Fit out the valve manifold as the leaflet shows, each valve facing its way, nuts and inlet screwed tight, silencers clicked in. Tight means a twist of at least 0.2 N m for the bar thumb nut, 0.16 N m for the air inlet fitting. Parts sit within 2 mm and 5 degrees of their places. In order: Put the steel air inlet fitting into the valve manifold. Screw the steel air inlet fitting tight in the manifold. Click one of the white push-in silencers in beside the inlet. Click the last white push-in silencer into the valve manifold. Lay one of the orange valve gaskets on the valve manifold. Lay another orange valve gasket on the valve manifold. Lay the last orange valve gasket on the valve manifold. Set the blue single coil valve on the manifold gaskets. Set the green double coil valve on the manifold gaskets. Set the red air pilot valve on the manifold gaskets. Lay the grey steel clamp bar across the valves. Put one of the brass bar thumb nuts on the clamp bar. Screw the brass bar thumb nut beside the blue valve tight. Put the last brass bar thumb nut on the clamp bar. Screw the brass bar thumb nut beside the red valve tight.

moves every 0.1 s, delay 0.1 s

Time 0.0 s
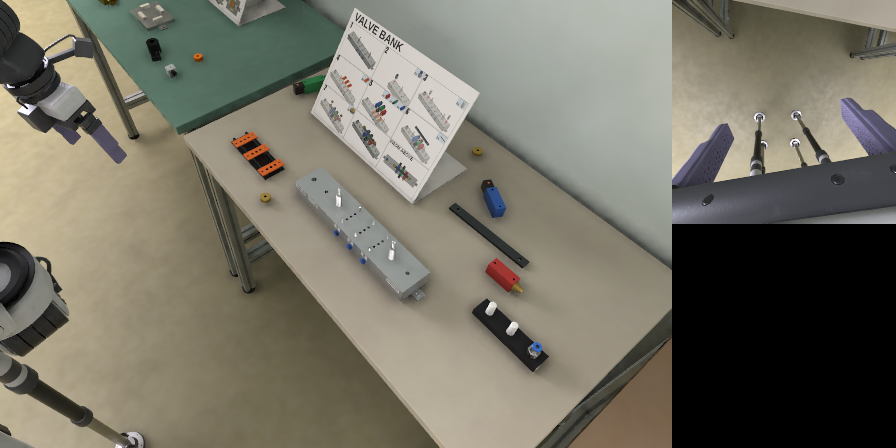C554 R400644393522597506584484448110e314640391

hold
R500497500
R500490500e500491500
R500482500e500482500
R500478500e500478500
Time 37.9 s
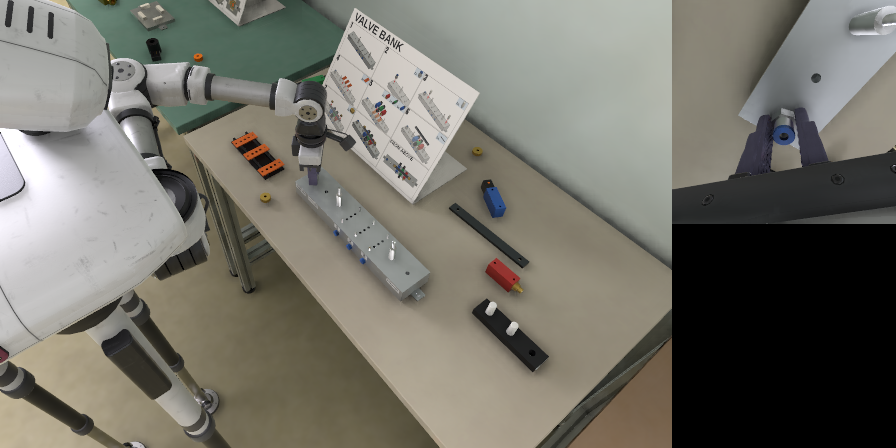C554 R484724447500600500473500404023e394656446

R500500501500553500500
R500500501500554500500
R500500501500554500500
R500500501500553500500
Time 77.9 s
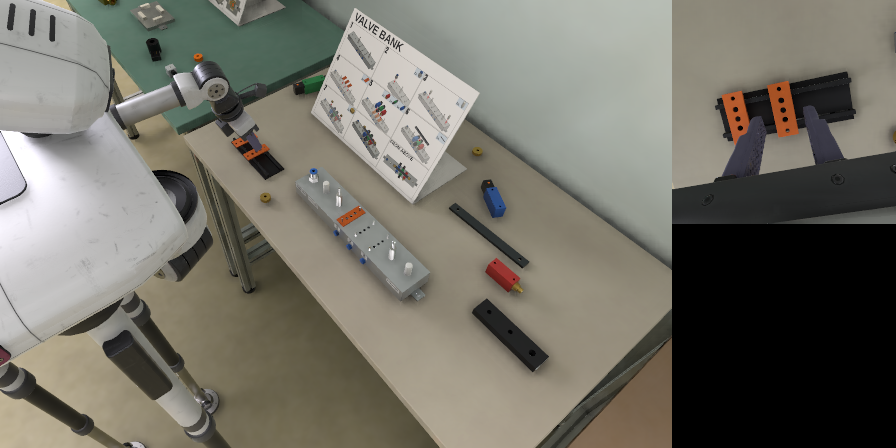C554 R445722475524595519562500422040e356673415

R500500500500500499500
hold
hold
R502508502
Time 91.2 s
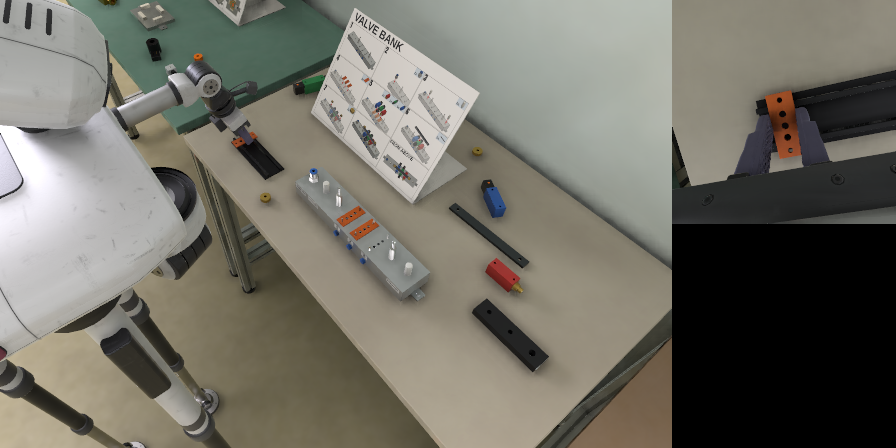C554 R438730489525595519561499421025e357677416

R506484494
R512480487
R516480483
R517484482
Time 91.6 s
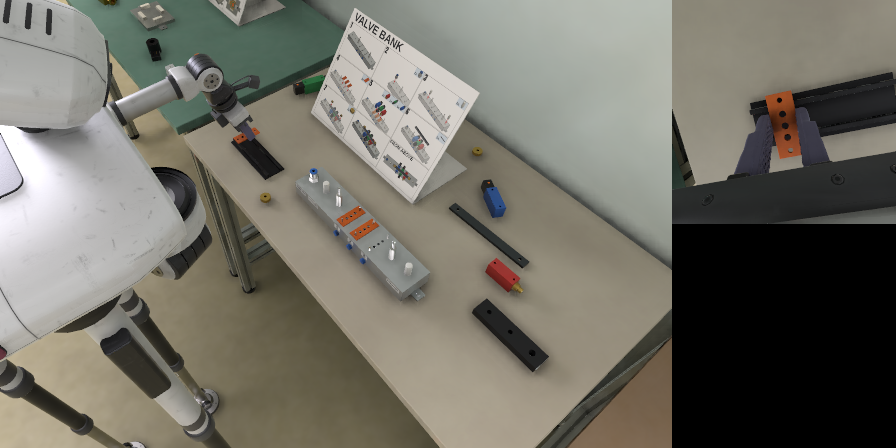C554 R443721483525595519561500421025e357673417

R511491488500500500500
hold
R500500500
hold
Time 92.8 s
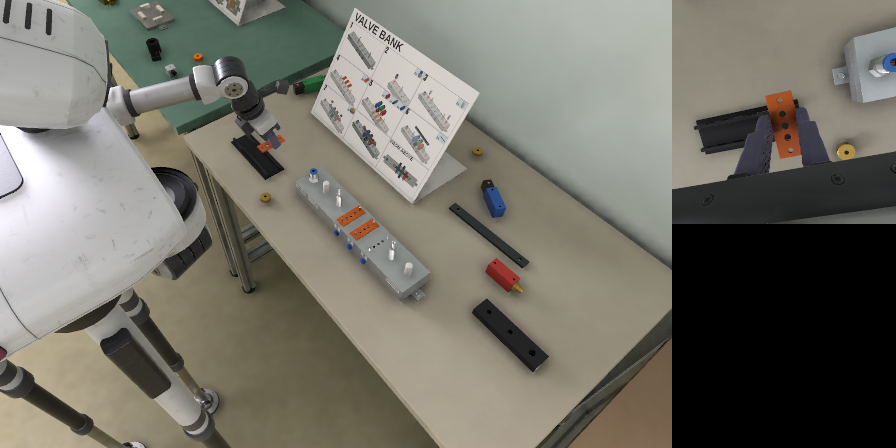C554 R464710461525595519561500421025e363663424

R537488460
R538489459
R538491459
R538492460
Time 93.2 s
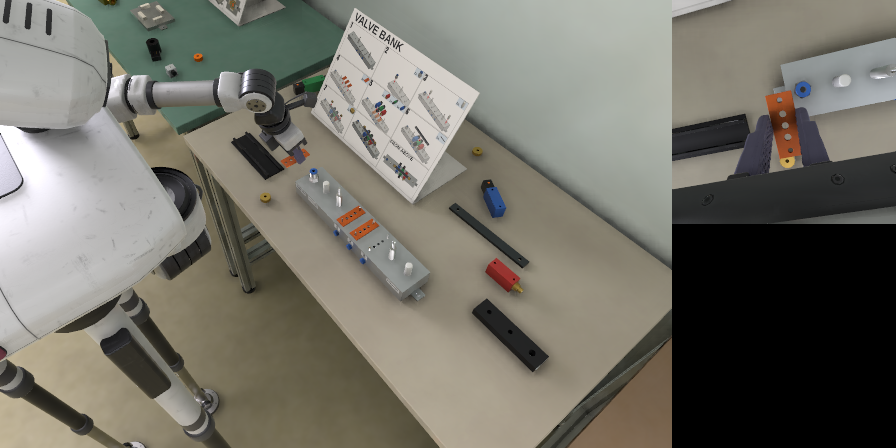C554 R480705444525595519561500421025e375656434

R538494460e545486526
R539497459e551488526
R539499459
R539502459
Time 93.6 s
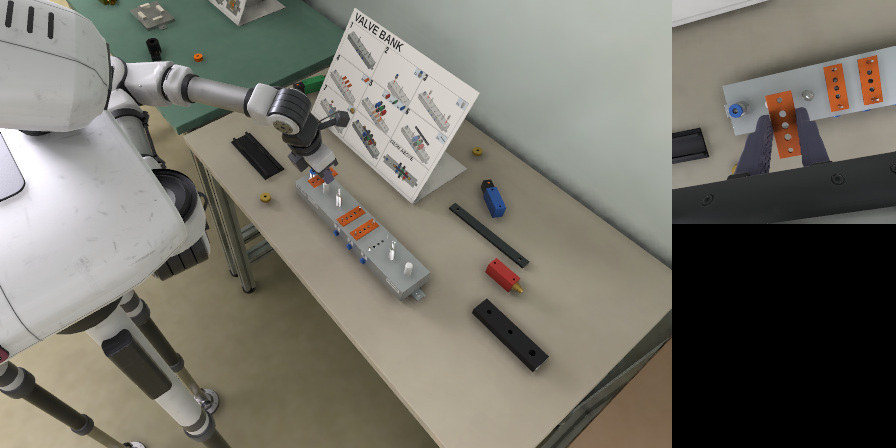C554 R496703427525595519561500421025e396650445

R539505460
R539509461
R539513462
R536519466
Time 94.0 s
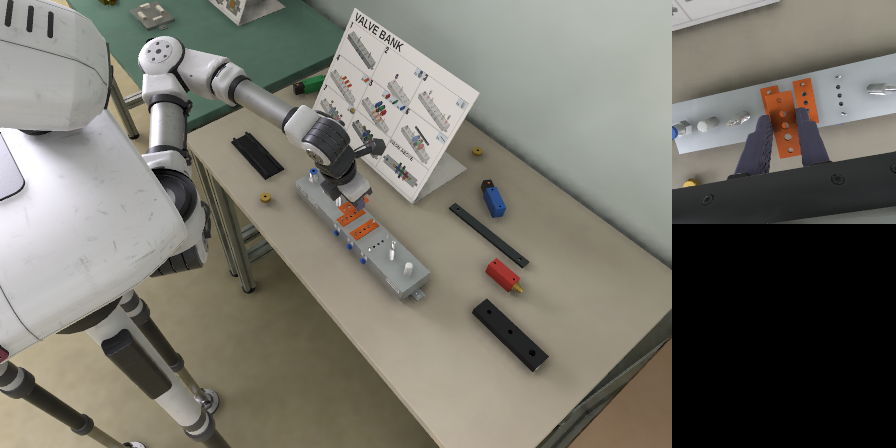C554 R515708408525595519561500421025e424645451

R531523471
R521524480
R511522489
R504514496
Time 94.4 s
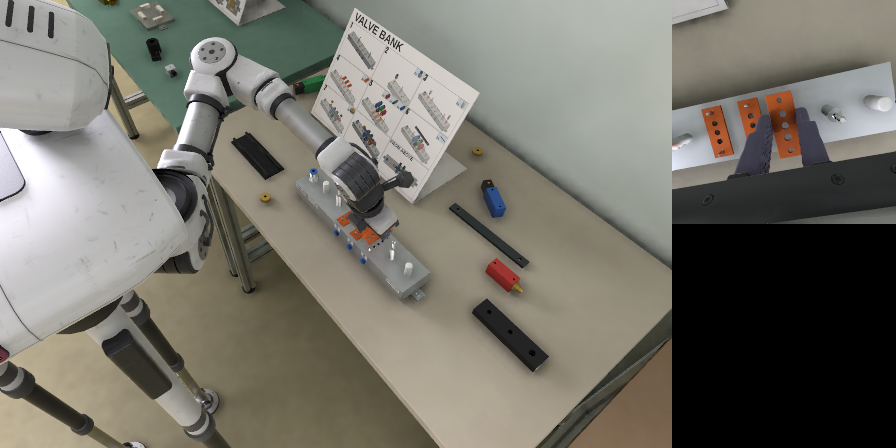C554 R522717401525595519561500421025e442648451

R501506499
hold
hold
hold
R500502500
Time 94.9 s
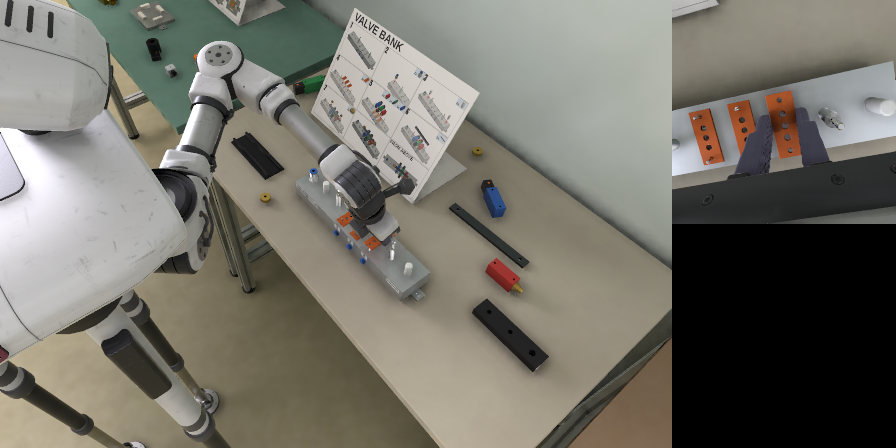C554 R523719401525595519561500421025e443649451

R499503500
R499504500
R500504500
R500505500
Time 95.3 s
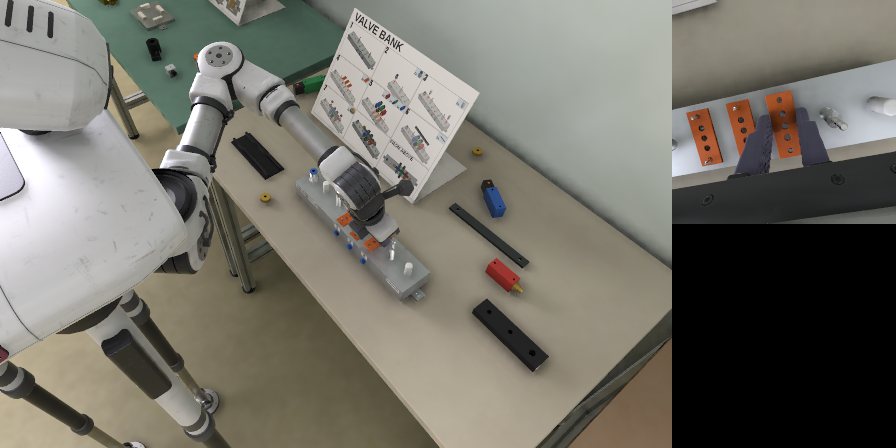C554 R522720401525595519561500421025e443649451

R500505500
hold
hold
hold
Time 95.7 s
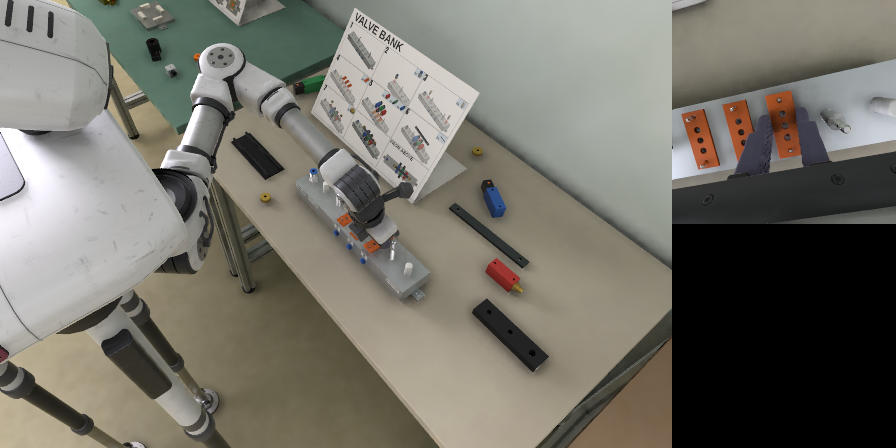C554 R522721401525595519561500421025e443650451

R500502500
R500504500
R500505500
R500504500
hold
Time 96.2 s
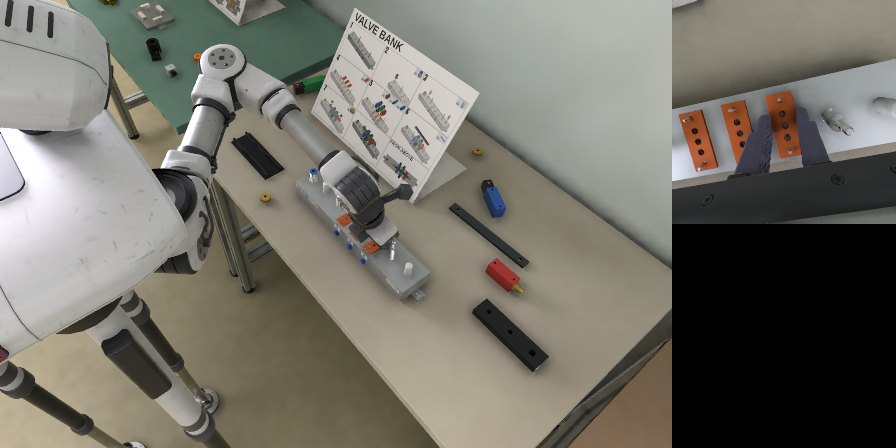C554 R522723401525595519561500421025e443651451

R500501500
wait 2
R500501500500500501515
R500501500500500501508
R500501500500500500500
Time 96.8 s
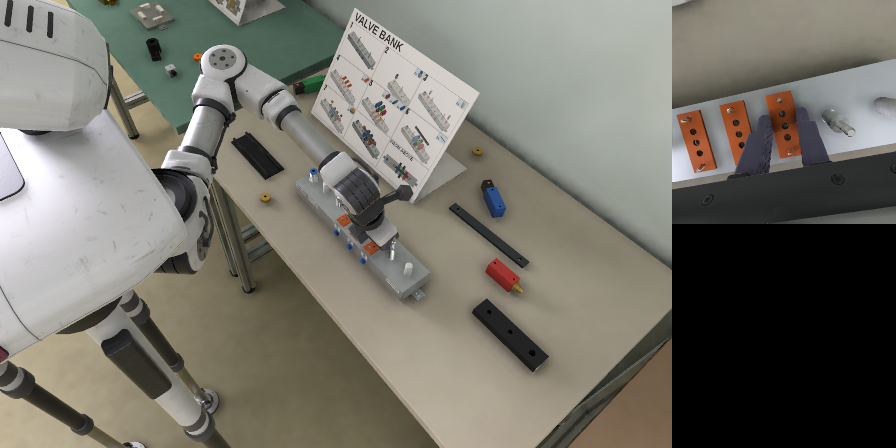C554 R522723401524595519561500421025e444651451

hold
hold
hold
hold
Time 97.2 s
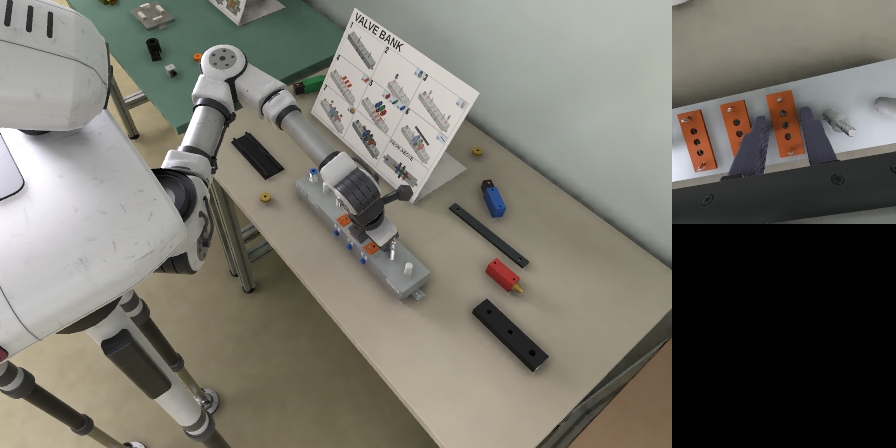C554 R522723401524595519561500421032e443651451

hold
R500497499
R500493500500499500500
R504489504499495499500
R510487510497491498500
R522488517495487497500
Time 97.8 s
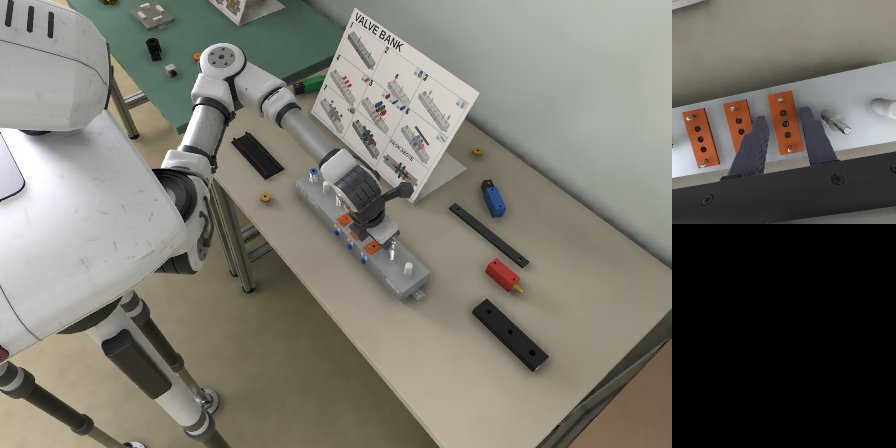C554 R523720402524595519565499424033e443650451

R533489523495484496515
R541492524495482496500
R545494523495482496500
R548496521496482497500
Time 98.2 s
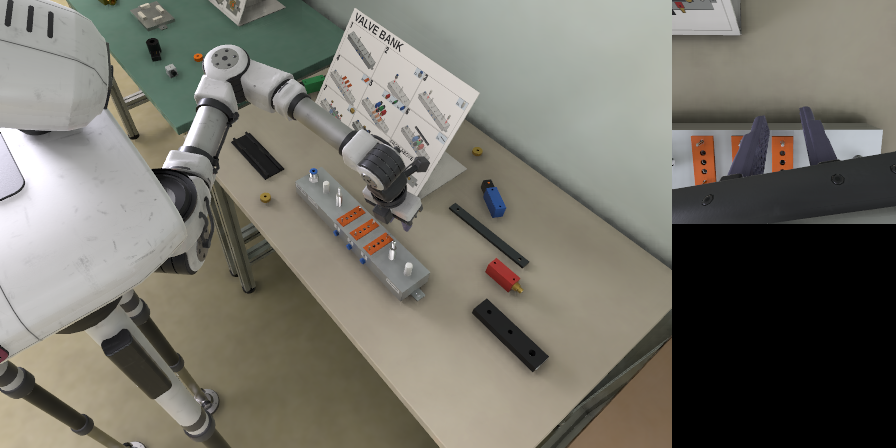C554 R538716411525595518581490442045e449652450

R550498520497481498500
R552500518498481500500
R551501517499481502500
R550501515501482503500
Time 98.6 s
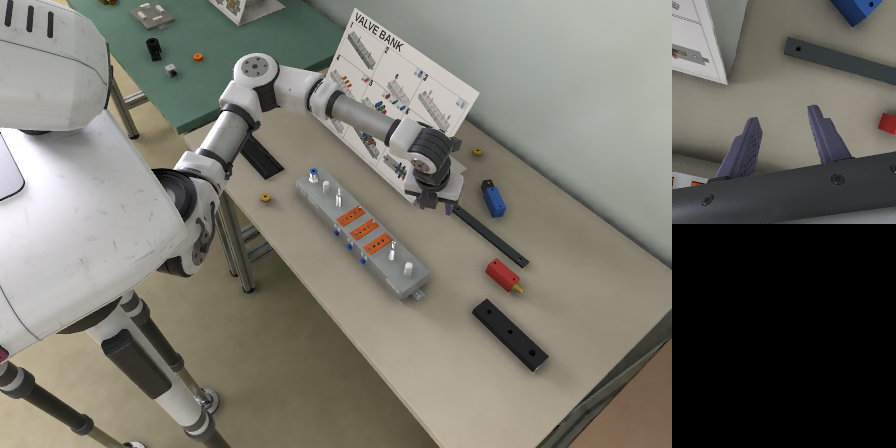C554 R559716420520596520593487467048e468653445

R548501514503482503500
R546502514504482504500
R544503514505482505500
R539504513506483505500
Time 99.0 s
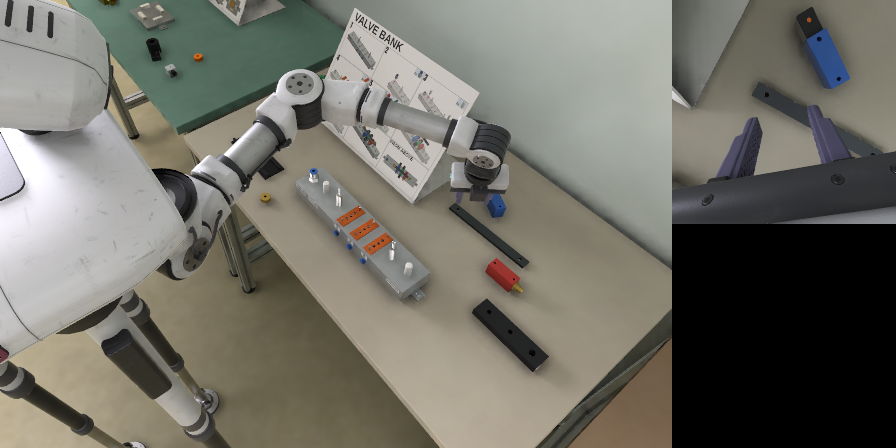C554 R579716426507596527600494493048e490655430

R533504511506484505500
R524504509505487503500
R514503506504491501500
R506503505
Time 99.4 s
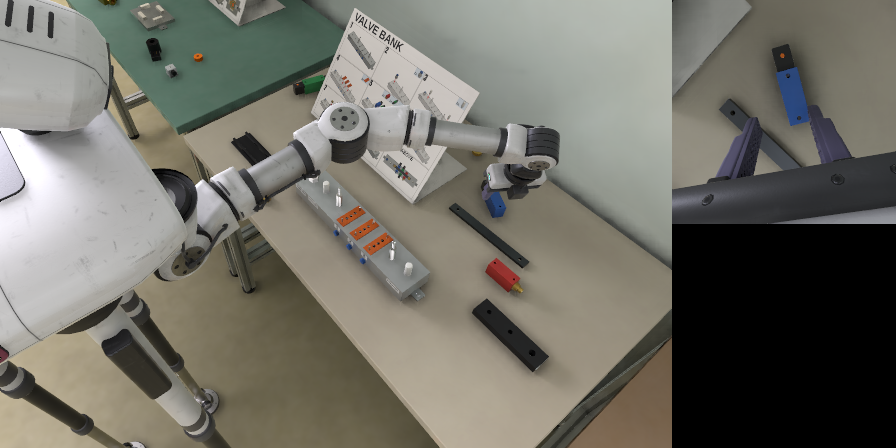C554 R592718431494594534599501515048e505659414

R502503502502499500500
R500502501501500500500
hold
hold
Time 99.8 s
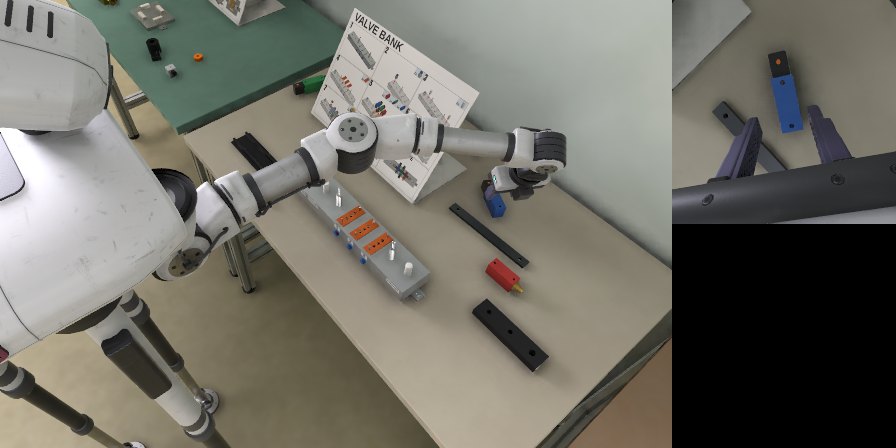C554 R592719431494593535599500516048e505660413

hold
R501508504
R502516508
R502518508
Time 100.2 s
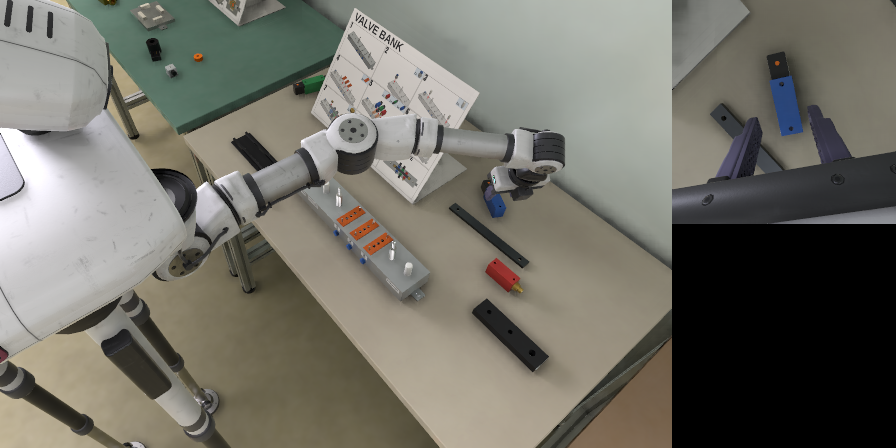C554 R593722433494593535599500516048e506661413

R501516506
R500513505
R499512504
R499508503
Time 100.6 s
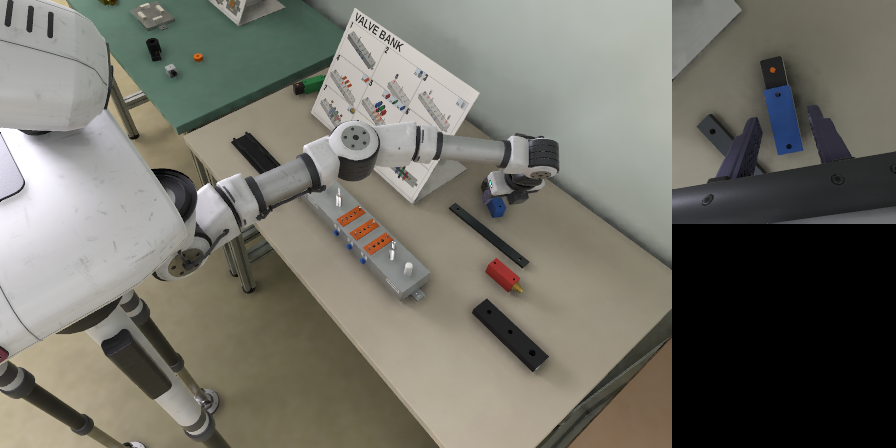C554 R593728435494593535599501516048e506665413

hold
hold
R500499500500500500460
R500499500500500500460
R500500500500500500460
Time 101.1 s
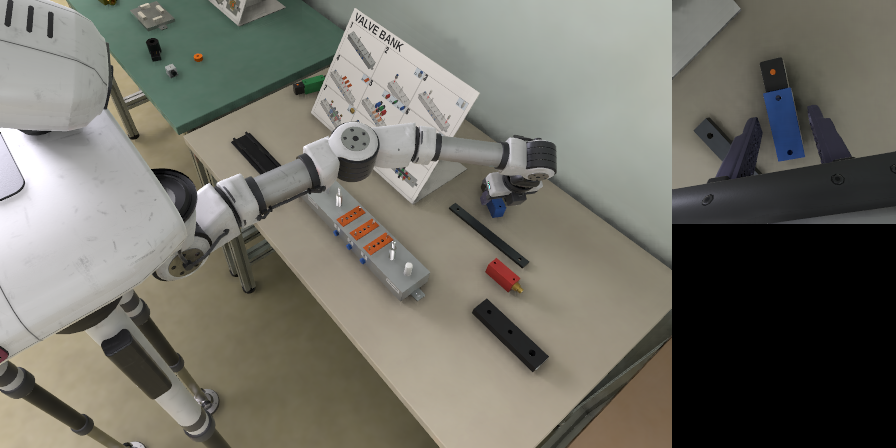C554 R592729436494593535599501516048e506665413

hold
R500500500500500500465
hold
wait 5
R500497500
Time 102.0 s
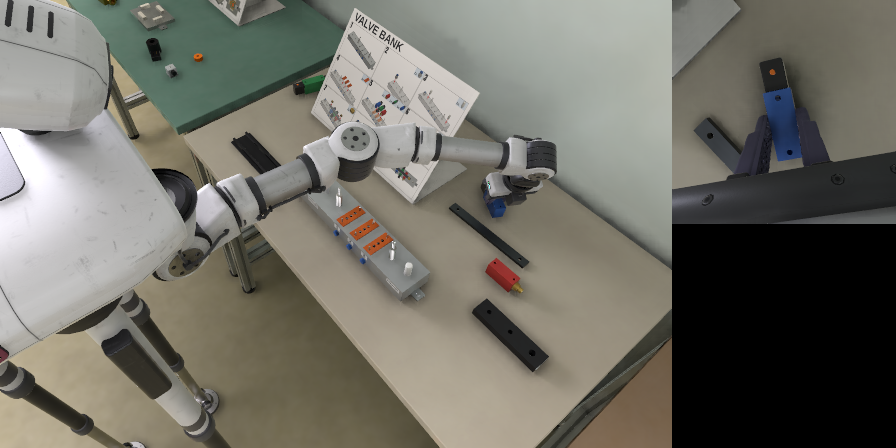C554 R592729436494593535599501516025e506665413

R499492499
R494483494500504500500
R488477489500508500500
R482477487500509500500
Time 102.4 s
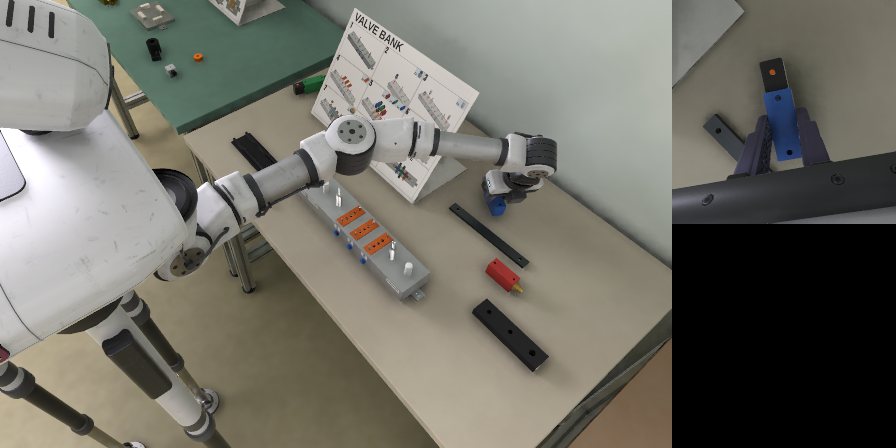C554 R590723433496593536599500510025e502660418

R480482486500508501500
R487490491500505501500
hold
hold
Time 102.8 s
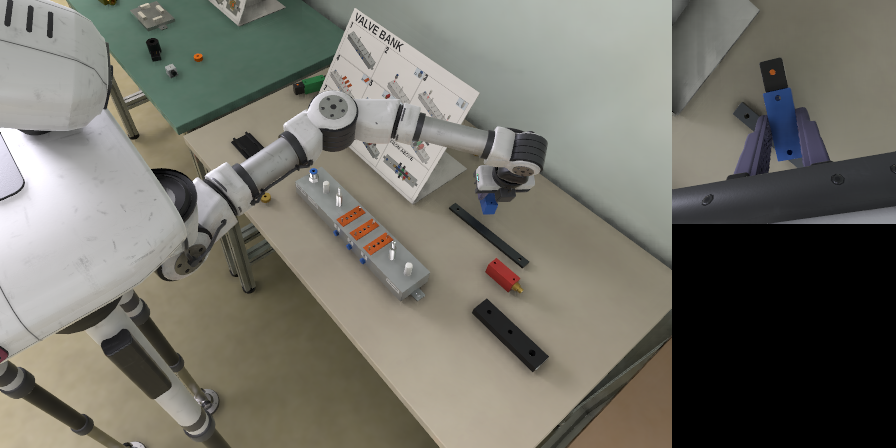C554 R585718430498593536600501502025e497656424

R500500500
R498499499500501500500
R490494494500504500500
R481489488500507500500
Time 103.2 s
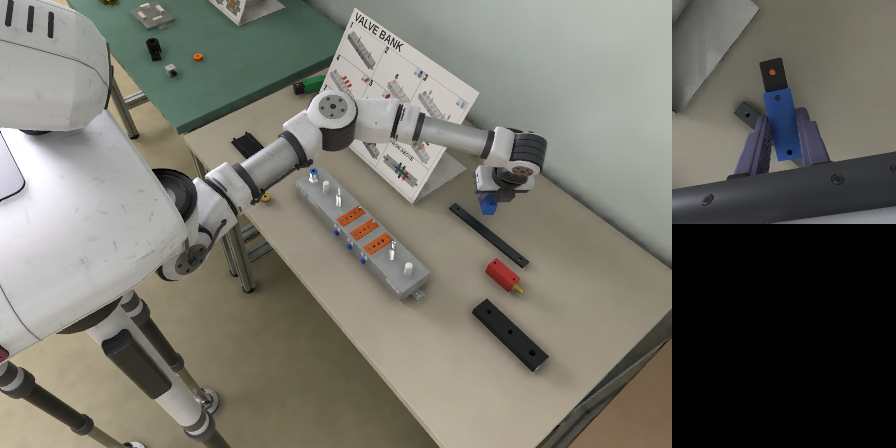C554 R583718429499593536600501500025e495655425

R470485483500511500500e472488524
R461484481500513500500
R456485481500515500500
R454487483499515501500
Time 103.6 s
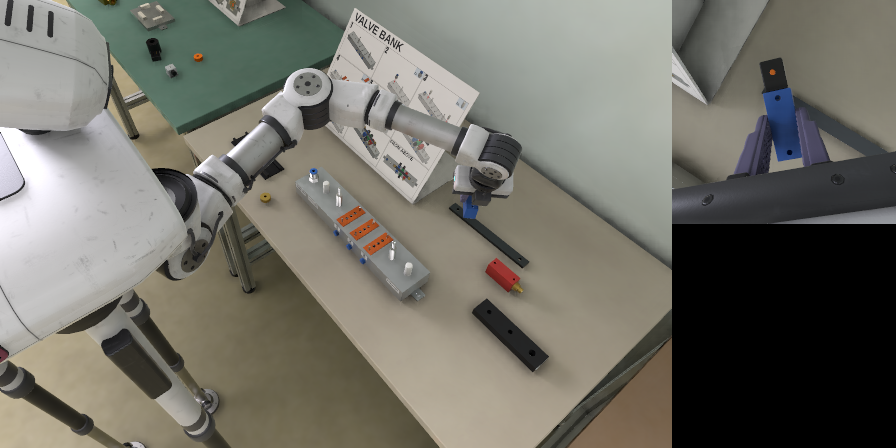C554 R568711421507593536598500481025e481649436

R452490485499515501500
R451492488500516501500
R450494491500516501500
R449496493500516501500
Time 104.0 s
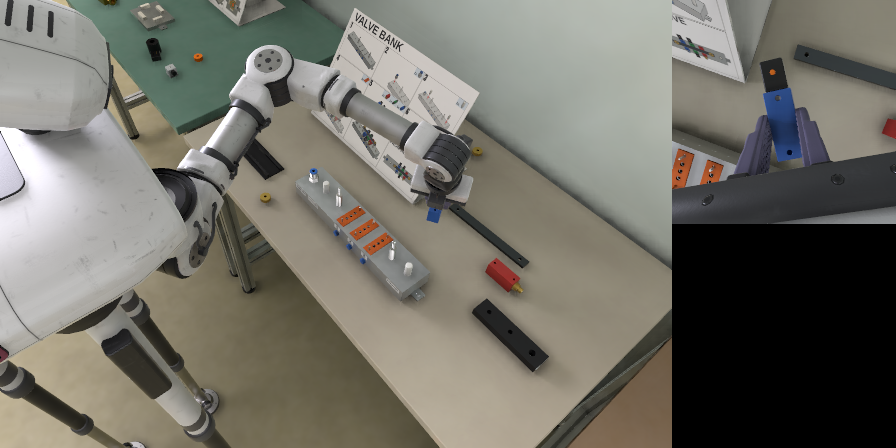C554 R548708416514593533591500459025e463644444

R449499497499516501500
R449501500499516501500
R450504503500516501500
R450506506500516500500
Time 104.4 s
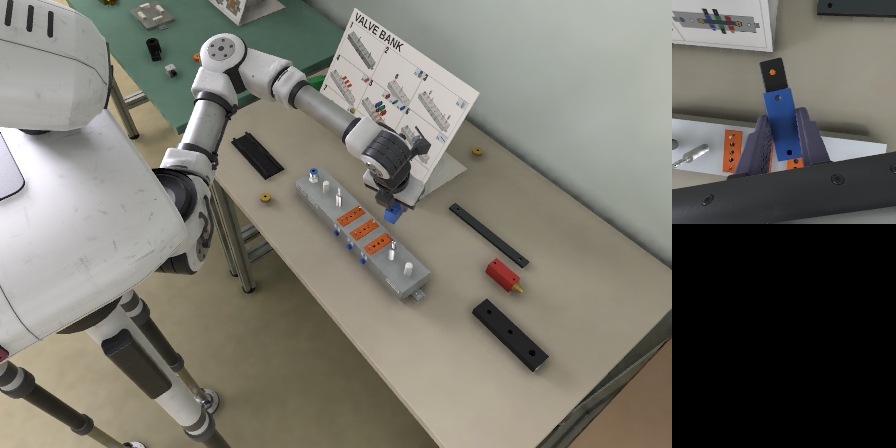C554 R524708415522594528577500437025e440644450

R454509509500516500500
R459510511500515500500
R471510509500512501500
R482508506500509501500
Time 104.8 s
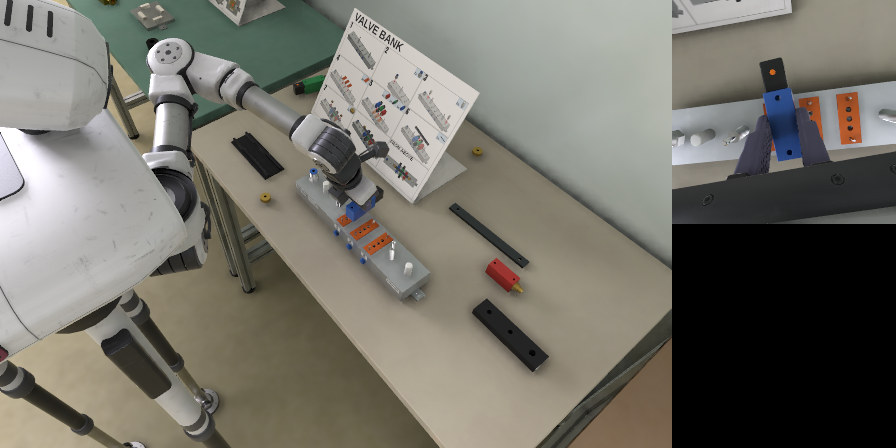C554 R509712419527594523565500424025e416648451

R492505503
R497503502
hold
hold
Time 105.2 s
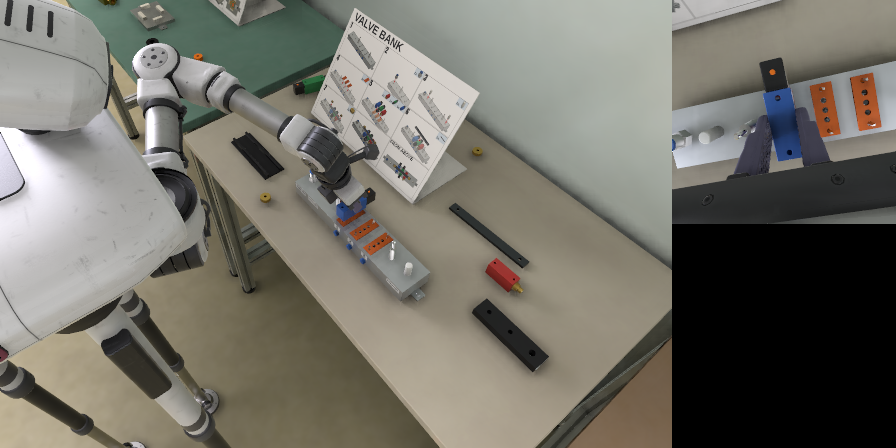C554 R507714420527594522561500421025e412650450

hold
R500501500499500500500
R500503499
R500504500
R500504500
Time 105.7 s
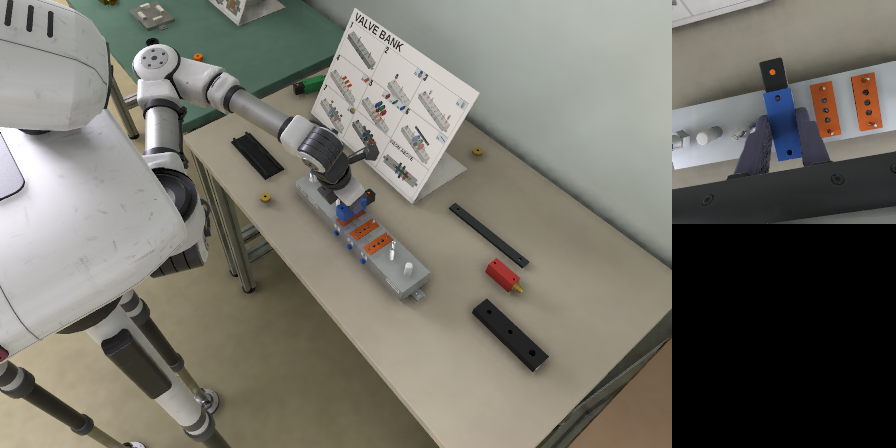C554 R507715420527594521561500421025e412650450

R500504500
R500504499
hold
R500500500
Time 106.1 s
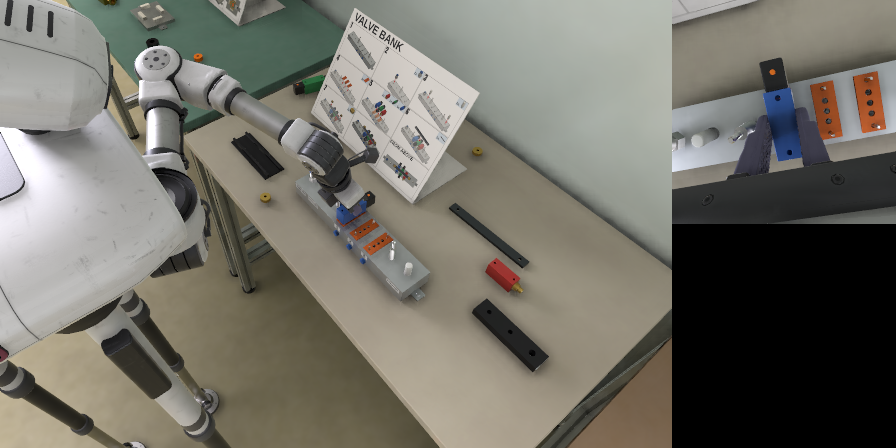C554 R507716419527594521561500421025e412651451

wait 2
R500501500
R500502500
R500503500
R500503500
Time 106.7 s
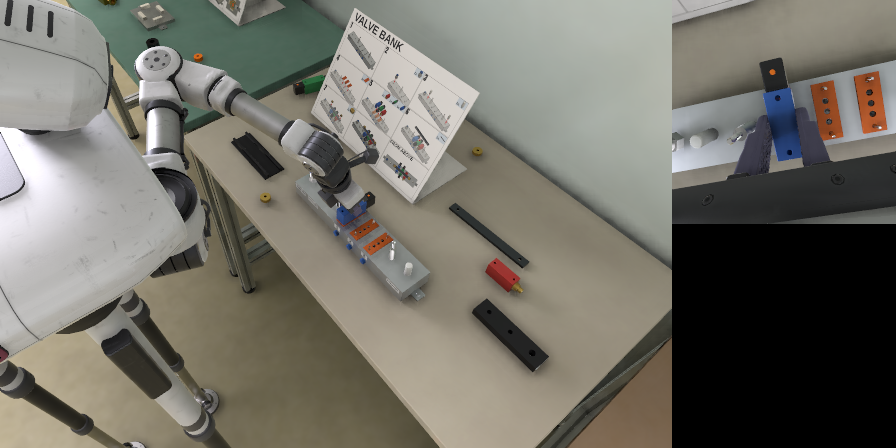C554 R507717419527594521561500421025e413652451

hold
hold
hold
R500501500500501501515
R500501500500501501506
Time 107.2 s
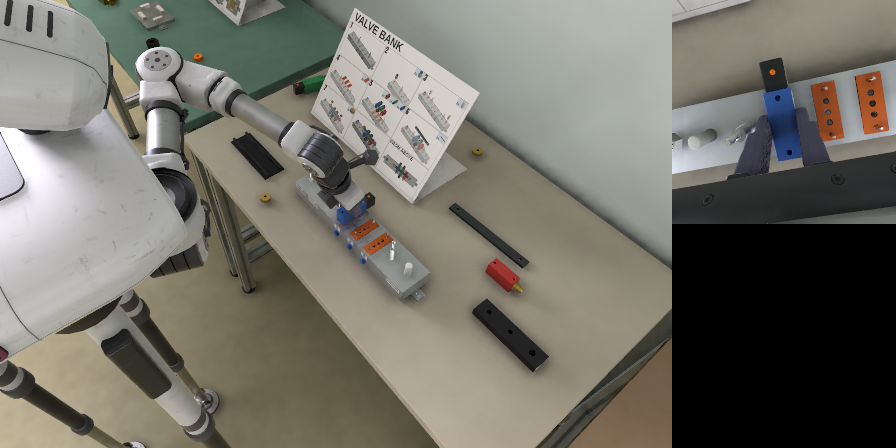C554 R507718419527594521561500421025e413652451

hold
hold
hold
hold
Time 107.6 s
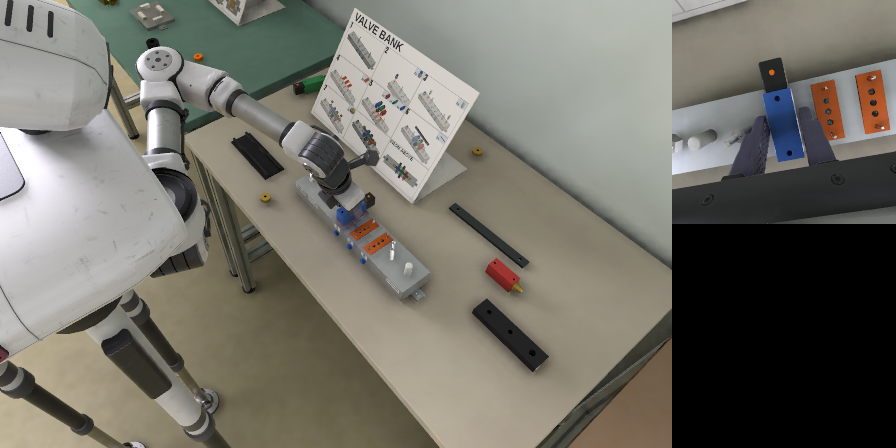C554 R507718419527594521561500421031e413652451

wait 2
R499497499
R497493498
R497490498
R497488498
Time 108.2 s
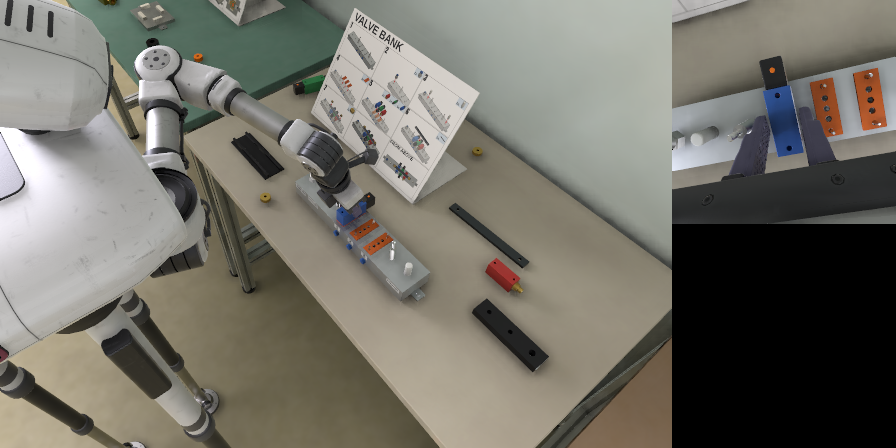C554 R506715419527594521561500421031e412650450

R495484498
R494480500500500499500
R494480505500501499500
R495483511500502499500
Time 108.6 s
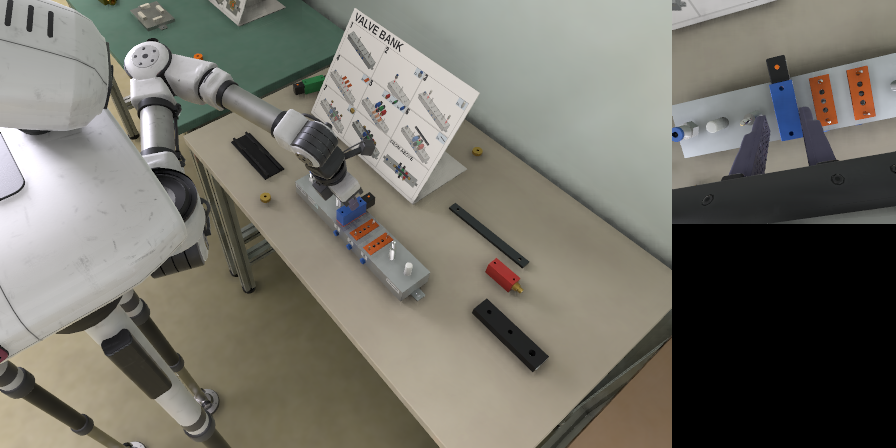C554 R504708419528594521560500420031e408647449

R495486520501502498500
R493488528501502498517
R490490539501502498500
R487494548501502497500
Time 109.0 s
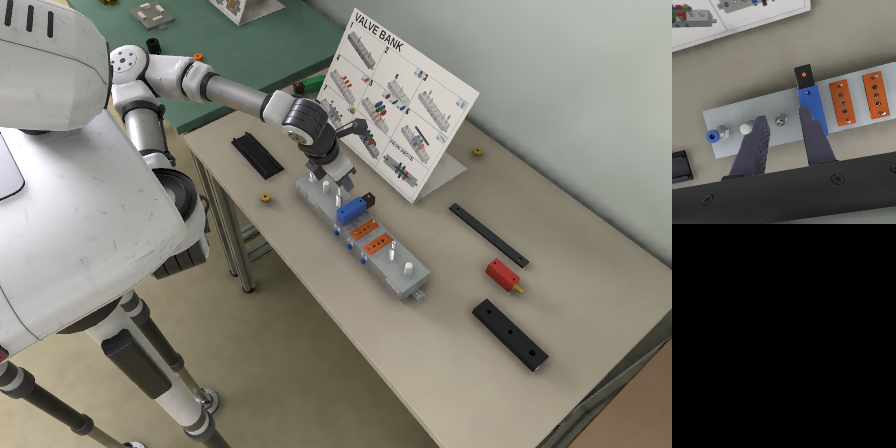C554 R501702431531593521558499418031e397649445

R486497553501502497500
R484500554502503498500
R484502554502503498500
R483502554502502497500
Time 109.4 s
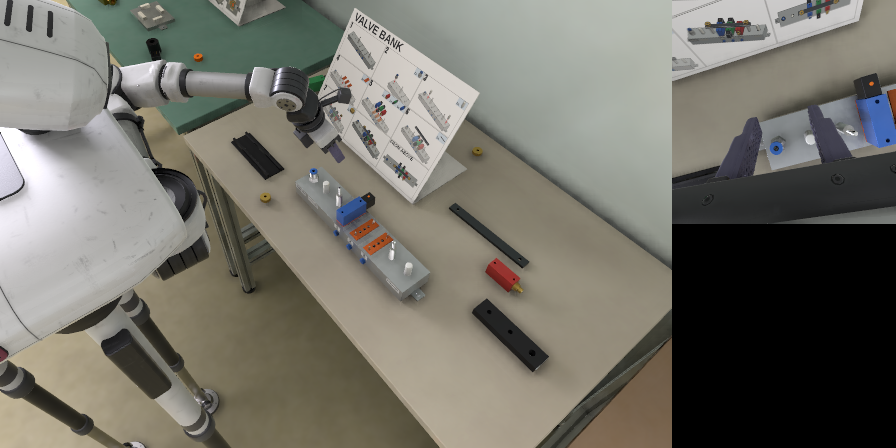C554 R495702454535591521554499416048e384656440

R482502554502502497500
R481503553502502498500
R481504553502502498500
R481504553502503497500
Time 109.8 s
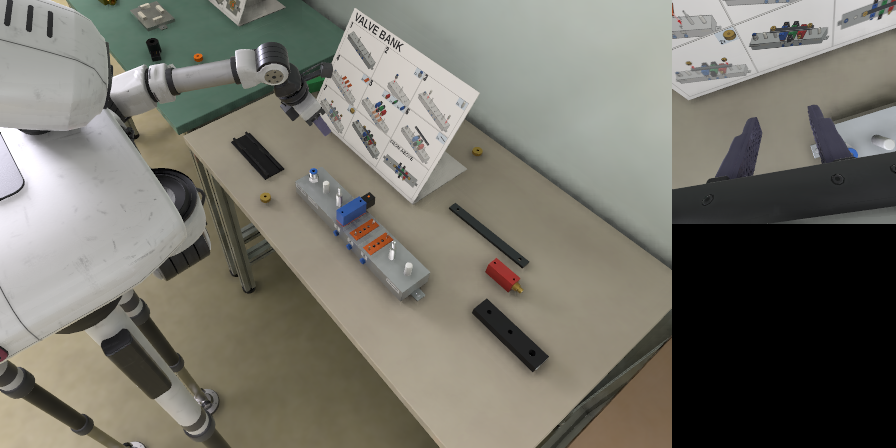C554 R487703476540589522551498414048e378663437

R481503553502503497500
R481503553502502498500
R481503553502502498500
R481504553502502497500
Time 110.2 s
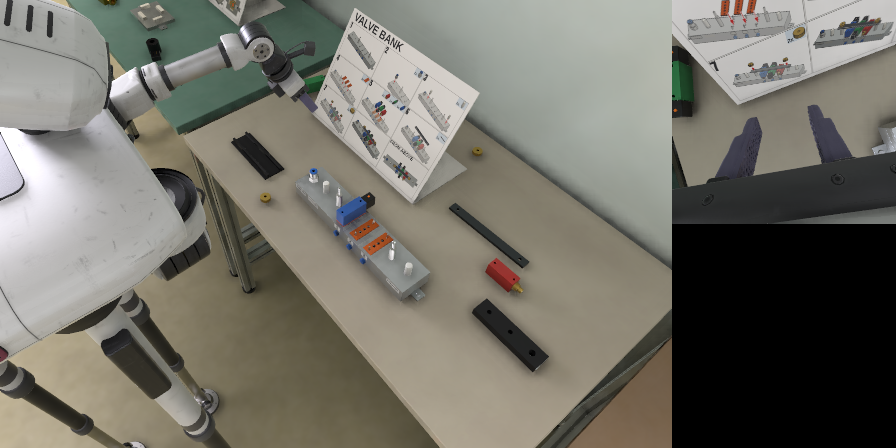C554 R479705499544587522548498412048e378668438

R482504553502502497500
R484505552502502497500
R487506550503502498500
R491508546503502498500
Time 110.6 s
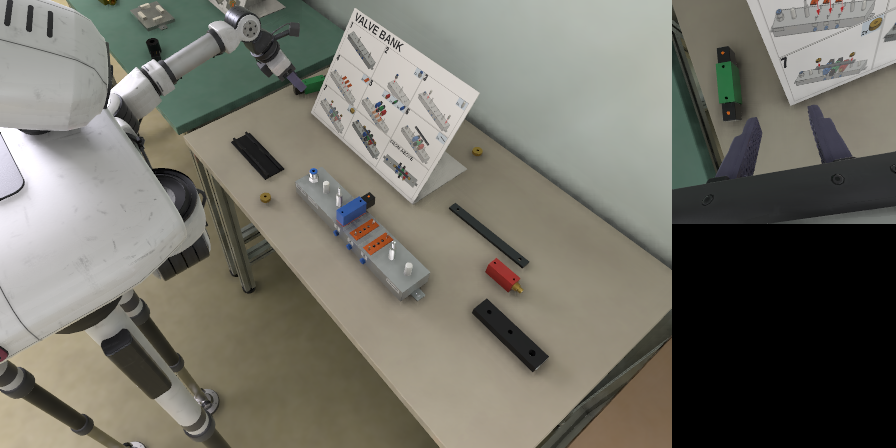C554 R471708524548585523544499410048e384672441

R497510537502502498500
R502512529502502498500
R507514522
R510517518502501499500
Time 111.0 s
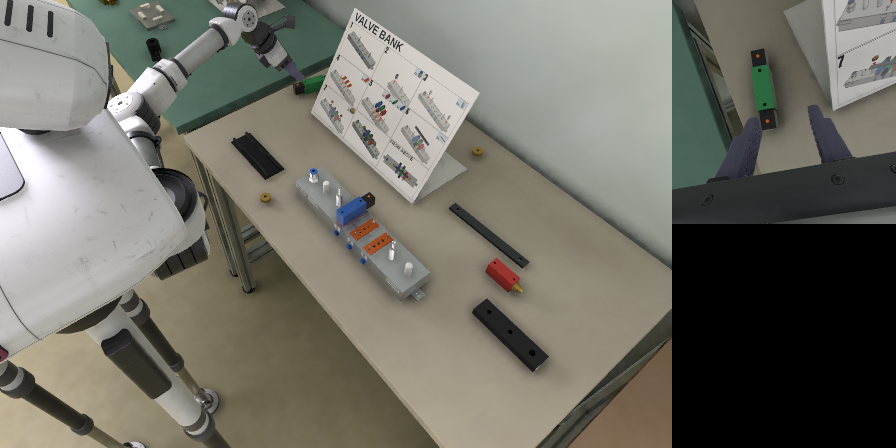C554 R471713535551583523542499409048e393675446

R512518513
R512517509501500499500
R509511504
R504506502
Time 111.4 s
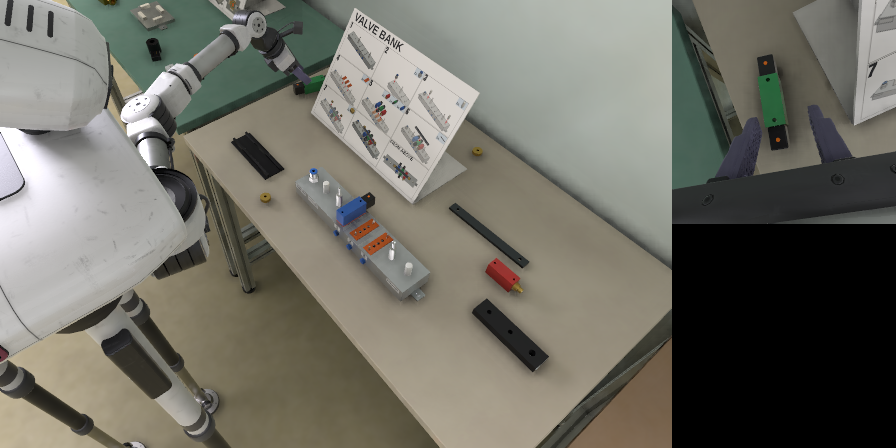C554 R476719539552582523541500409048e399678448

hold
hold
hold
R497495500499500501500
R495491501498500503500
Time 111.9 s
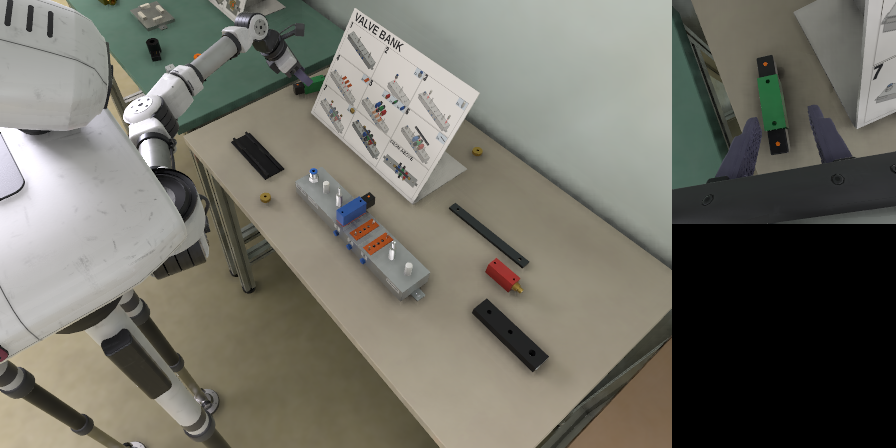C554 R476720539552582523541500409048e399678448

R498492505498501505500
R502497510497501507500
R504503510497501507500
R505507508498501505500
